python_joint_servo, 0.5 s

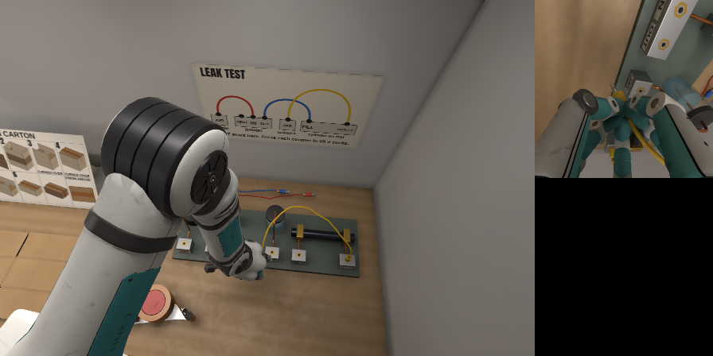R joints 7 54 126 11 -18 3, 470 -68 169, 27 -10 -96, 89 -36 29, 10, tips 0 -12 144, 9 -3 143, 10 9 145, -10 9 145, -9 -3 143. Torso joints 954. Base. Camera 235 -199 1069, 49 19 -85, 37 -93 0
arm.servo_j([0.129, 0.951, 2.206, 0.200, -0.310, 0.052])
arm.gripper.move(0.010)
arm.move_thumb(0.000, -0.012, 0.144)
arm.move_index(0.009, -0.003, 0.143)
arm.move_middle(0.010, 0.009, 0.145)
arm.move_ring(-0.010, 0.009, 0.145)
arm.move_little(-0.009, -0.003, 0.143)
torso.move(0.954)
base.move(0.000, 0.000, 0.000)

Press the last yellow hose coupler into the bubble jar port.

arm.servo_j([0.155, 1.066, 2.194, 0.092, -0.713, 0.032])
arm.gripper.move(0.000)
arm.move_thumb(0.000, -0.008, 0.142)
arm.move_index(0.004, -0.001, 0.140)
arm.move_middle(0.002, 0.003, 0.140)
arm.move_ring(-0.002, 0.003, 0.140)
arm.move_little(-0.004, -0.001, 0.140)
